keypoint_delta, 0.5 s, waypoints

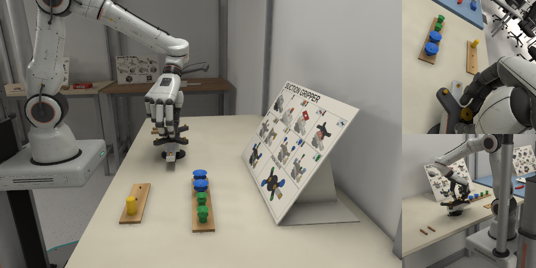R -108 296 937, 0 100 1, -30 1 -95, 32, tips 21 40 177, 34 93 178, 9 93 178, -14 57 91, -31 56 82. Base. Camera 1253, -1 31 95, 100 2 0

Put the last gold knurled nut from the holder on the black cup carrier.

R498498501457501484543500511t501507500i500495500m500495500r500500503l501499503 B500500500
